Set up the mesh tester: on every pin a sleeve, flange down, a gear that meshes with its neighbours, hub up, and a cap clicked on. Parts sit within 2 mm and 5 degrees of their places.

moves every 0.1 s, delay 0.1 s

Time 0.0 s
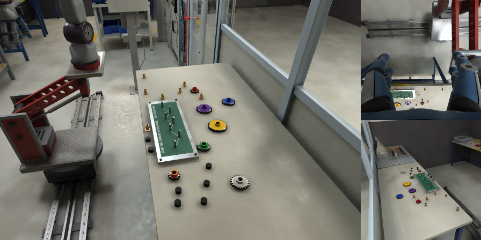C537 R325586514500600500482500598126t518426647i518574647m482574647r482426647e350501603

hold
B500498500
B500493501
B500486503
B500479505
B500472506
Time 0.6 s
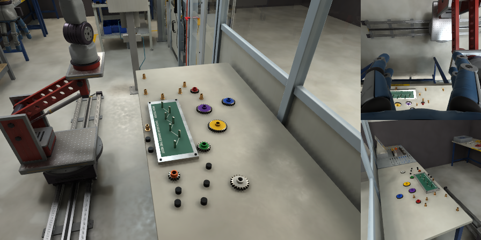C537 R326586510500600500481500598126t518426647i518574647m482574647r482426647e350501600

B500465507
B500459508
B499453509
B498448510
B499443511
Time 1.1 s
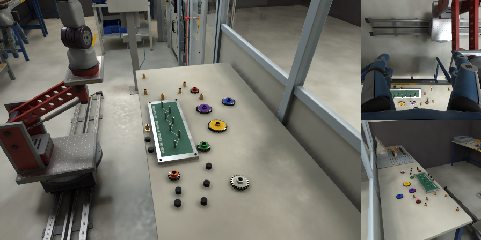C537 R332586491500600500479500598126t518426647i518574647m482574647r482426647e354501583

B498439512
B497435513
B497432513
B495430514
B494428514
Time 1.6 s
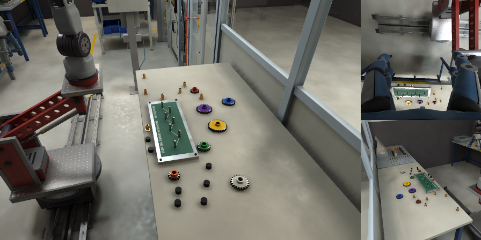C537 R343586459500600500474500597126t518426647i518574647m482574647r482426647e360501553

B494427514
B493427514
B493427515
B492428515
B491430514
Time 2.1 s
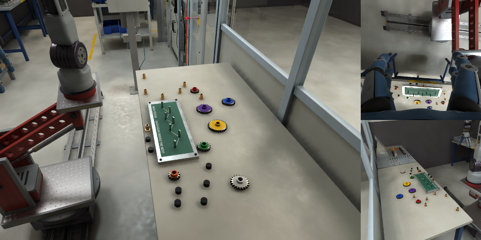C537 R354586423500600500469500595126t518426647i518574647m482574647r482426647e366501518

B491433513
B490436513
B490440512
B491444511
B491449510
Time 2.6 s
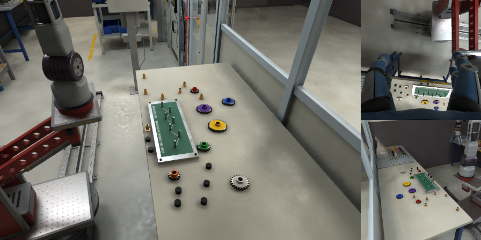C537 R364586391500600500464500593126t518426647i518574647m482574647r482426647e372501486

B491454509
B492460508
B493466507
B494472506
B496479504
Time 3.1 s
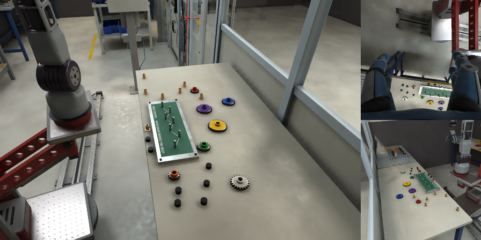C537 R371586371500600500461500592126t518426647i518574647m482574647r482426647e376501464

B497486503
B498493502
hold
hold
hold
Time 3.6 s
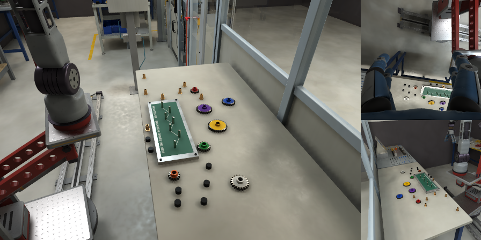C537 R372586366500600500461500592126t518426647i518574647m482574647r482426647e377501458

hold
R501500500500499500500
R507500501500494500500t500504500i500496500m500496500r500504500
R514500501500488500500t500507500i500493500m500493500r500507500
R525501502500479500500t500510500i500490500m500490500r500510500
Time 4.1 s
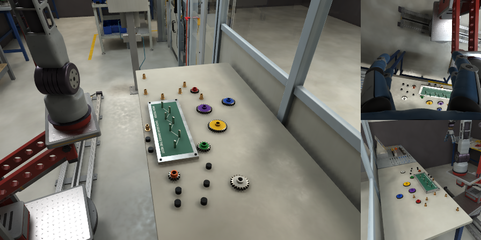C537 R374586367500600500455500589126t518429647i518571647m482571647r482429647e377501458

R535503504500472500500t500510500i500490500m500490500r500510500
R546504508500466500500t500509500i500490500m500490500r500510500
R552505511500462500500t500507500i500490500m500490500r500510500
R554505515500459499500t500505500i500489500m500489500r500511500
R553504518500459499500t500505500i500489500m500489500r500511500
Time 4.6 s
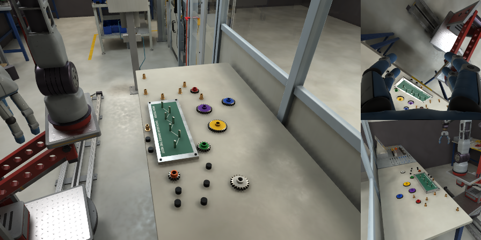C537 R397588370499600500413499549097t518443647i518556647m482556647r482444647e379501460

R553504521500459499500t500506500i500489500m500489500r500511500
R553505524500459499500t500507500i500489500m500489500r500511500
R551507528501459499500t500508500i500489500m500489500r500511500
R548508530501459499500t500508500i500489500m500489500r500511500
R547508531500459499500t500509500i500488500m500488500r500512500
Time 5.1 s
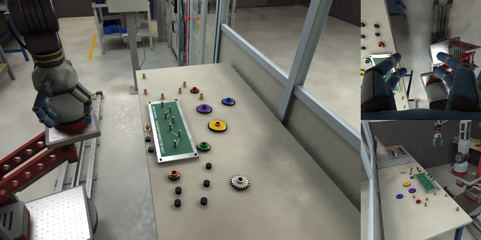C537 R424591383499600500403499475070t518453647i518539647m482539647r482461647e380501461

R547507533500459499500t500509500i500488500m500488500r500512500
R544508536501460499500t500509500i500488500m500488500r500512500
R541509538501460499500t500510500i500494500m500494500r500506500
R537510540501459499500t500510500i500494500m500494500r500506500
R535511543501459499500t500511500
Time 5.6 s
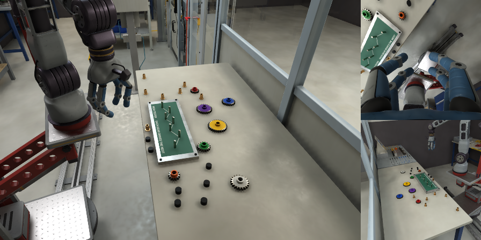C537 R448596401499600500446499416041t518467647i518524647m482524647r482476647e383501462

R531510544500459499500t500505499i500498499m500498499r500502499
R528508545500459499500t500509497i500485495m500485495r500515495
R525507548501459500500t500502500i500499500m500499500r500501500
R524509550501459500500t500501500i500499500m500499500r500501500
R521512550501459500500t500509498i500491497m500491497r500509497
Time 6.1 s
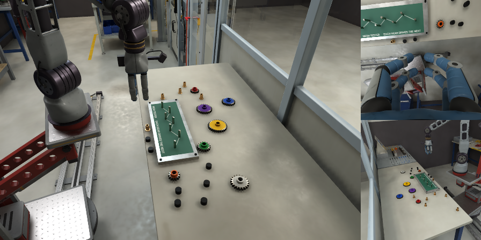C537 R464600425499600499520499402022t518478646i518516645m482516645r482484645e385501463

R518513550501459499500t500502501i500503501m500503501r500497501
R515512552501459499500t500500501
R512510555501459500500
R510511556501459500500
R507512555501459500500
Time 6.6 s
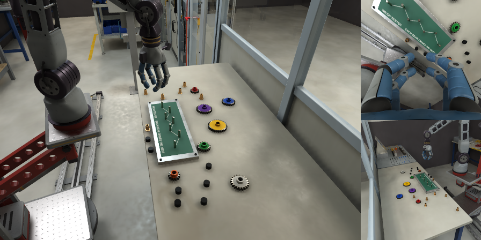C537 R473607453500600499582500443024t518480647i518519647m482519647r482481647e389502465

R504513555501459500500
R501515556501459500500
R498517556501459500500
R495518555501459500500
R492517554501460500500
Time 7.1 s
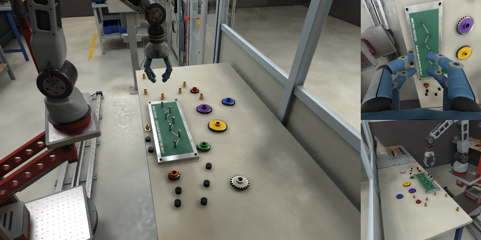C537 R474615483500600499599500515024t518479647i518520647m482520647r482480647e394502469

R489517553501460500500
R487518551501459500500
R484520548501459500500
R481523547501459501500
R478525546501459501500
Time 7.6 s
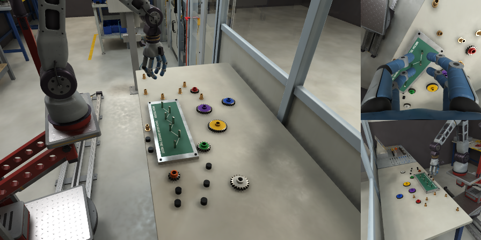C537 R467624510500600499562501579024t518479647i518520647m482520647r482480647e399504477

R476527543501461500500
R475528541501465500500
R475531540501470500500
R475534538501474501500
R475538532501480501500
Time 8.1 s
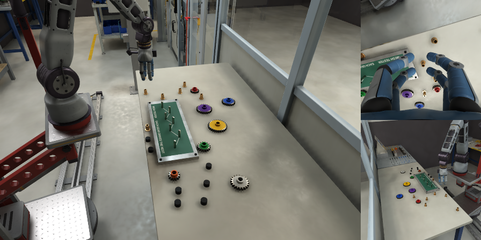C537 R455640533500600499501501600024t518479647i518520647m482520647r482480647e405507490

R477541526501486500500
R483539518501492500500
R489532510501496500500
R494521504
R497512501
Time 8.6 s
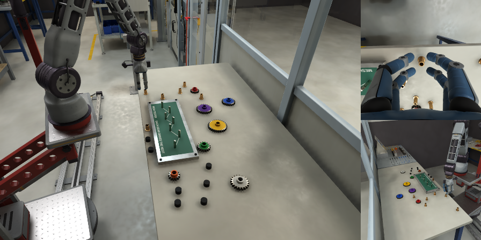C537 R445659544500600500482500598024t518479647i518520647m482520647r482480647e412515506

hold
R500501500500500500500
R500500500
hold
hold
R500504500
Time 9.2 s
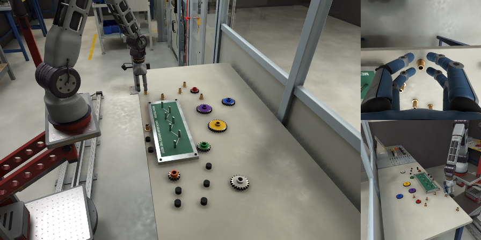C537 R445661544500600500482500598024t518479647i518520647m482520647r482480647e414516508

R500508500
R500510500
R501510499
R501508500
R500505500
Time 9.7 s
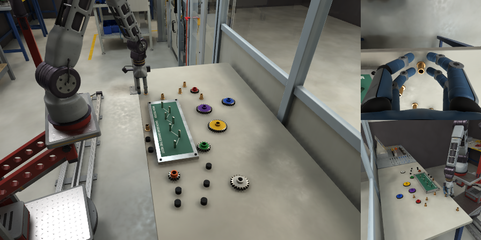C537 R445665544500600500482500598024t518479647i518520647m482520647r482480647e416518511

hold
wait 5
R499500500t500504500i500496500m500496500r500504500
Rt500505500i500495500m500495500r500505500
Rt500505500i500495500m500495500r500505500
Rt500505500i500495500m500495500r500505500
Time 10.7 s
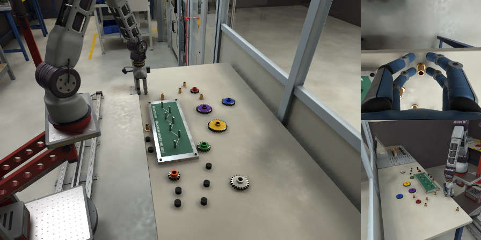C537 R445666544500600500482500598019t518482647i518517647m482517647r482483647e417519512

Rt500504499i500494498m500494498r500506498
Rt500511495i500483492m500483492r500518492
Rt500517491i500475486m500473486r500527486
Rt500513494i500481490m500476488r500524488
R500495499t500508496i500488494m500478489r500522489
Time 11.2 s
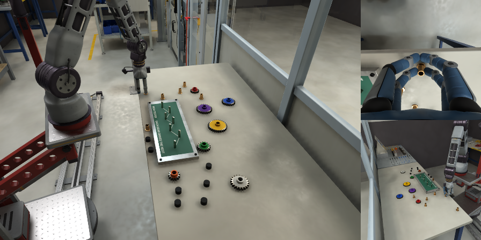C537 R445666544500600500482500598000t518493643i518504642m482513646r482487646e417519512

R500488498i500489495m500479490
R503479494t500507496i500490495m500480490r500521490
R508473488t500506497i500491496m500480491r500520491
R515472475m500481491r500519491
R522476463
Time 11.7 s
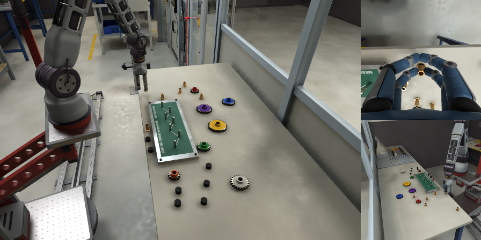C537 R446658541500600500482500598000t518493643i518504642m482513646r482487646e413515505

R528485457
R531494456
R532500454i500492496m500481492
R530502453r500519492
R525502460m500482492
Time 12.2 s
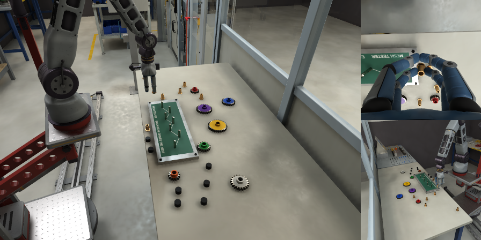C537 R461651519500600501482499598000t518493643i518504642m482513646r482487646e415511490

R519501471t500506498r500518492
R512500481t500505498
R507500488
R503499495i500493497m500483492r500517492
Rt500504498i500494497m500484493r500516493
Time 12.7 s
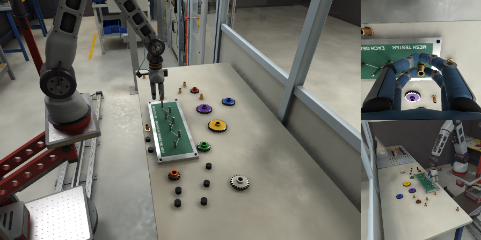C537 R469651504500600500482500598000t518492644i518504642m482513646r482487646e419511484

R500500500i500494498
Ri500495497m500485493r500515493
Rt500504498
Ri500495498m500485494r500515494
R500501499r500516493
R500503498t500505498i500493497m500483493r500517493
R500505498
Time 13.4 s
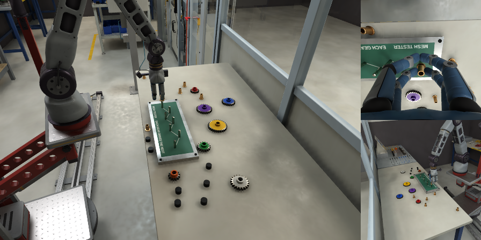C537 R470652504500600500482500598000t518492644i518504643m482513646r482487646e420511484

R500506499
R500509499t500504498i500494497m500484493r500516493
R500511500m500485493r500515493
R501514500t500503498i500495498m500485494r500515494
R501516500r500514494
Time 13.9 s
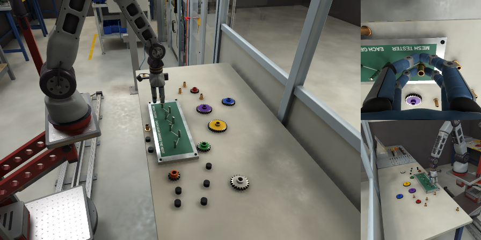C537 R470656503500600500482500598000t518492644i518504642m482513646r482487646e423513485

R500516500t500504498r500515494
R499512500t500505498i500494497m500483493r500516493
R500507500t500506497i500493496m500482492r500517492
hold
Rt500505498
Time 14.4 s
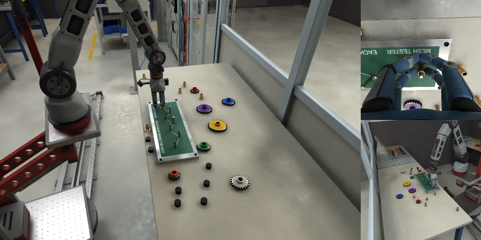C537 R470662503500600500482500598000t518492644i518504642m482513646r482487646e429516487

Rr500517492
Rt500506497i500492496r500518492
R500500500t500502499i500498499m500487495r500512495
R500499499t500494502i500508503m500498499r500501499
Rt500488503i500516505m500506501r500493501
R499499500i500515504m500507501r500492501
R500498501t500493501m500507500r500492501
R500497501m500504500r500496500
R501495500m500501500r500499500
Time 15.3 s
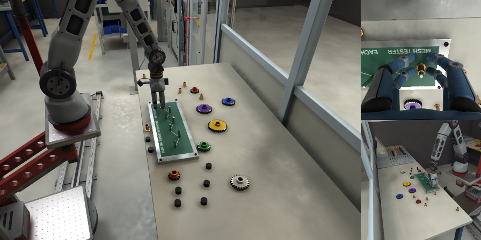C537 R470662503500600500482500598023t518480646i518519647m482521647r482479647e428516487

R500491500
R500482501500501500500m500499500
R498475505500502500500
R493481521500504500500
R487493538500505501500
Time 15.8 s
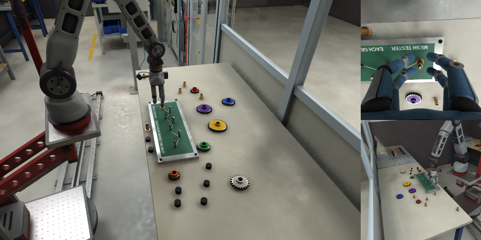C537 R469653505500600500484500599024t518480646i518520647m482521647r482479646e422512485

R482500547500506501500
R481500547500506500500
R480500548501506500500
R480499549501506500500
R481499549501506500500
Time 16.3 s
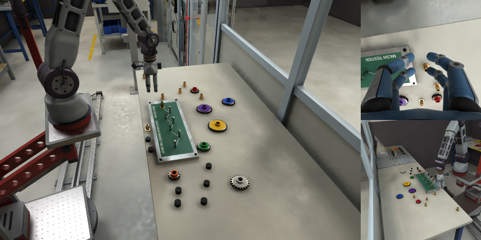C537 R460653530500600500495500600024t518480646i518520647m482521647r482479646e417513495

R482500549501505501500
R483501549500505501500
R483501549500506500500
R482500549501506500500
R483499549501506500500
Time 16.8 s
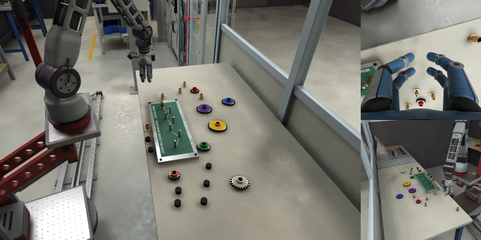C537 R451653556500600499505501600024t518480646i518520647m482521647r482479646e413516509

R482499548501506500500
R482500547501506500500
R481502546501506501500
R482507544500505501500
R486511536500505500500
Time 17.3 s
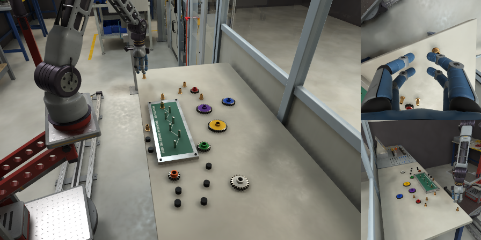C537 R441653582500600500517500599024t518480646i518520647m482521647r482479646e409522522

R491514525501506500500
R496512514501505500500
R499510507501503500500
hold
hold
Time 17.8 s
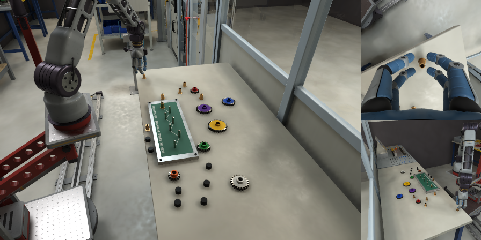C537 R438659592500600500524500597024t518480646i518520647m482521647r482479646e409529532

R500500500500500500500
hold
R500501500
R500505500
R500510501
R501513501
R501513501
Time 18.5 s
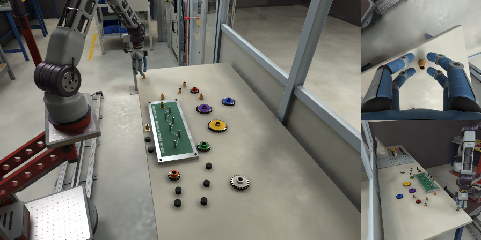C537 R438661592500600500524500597024t518480646i518520647m482521647r482479646e410530533

R500510500
R500506501
hold
R500501500
hold
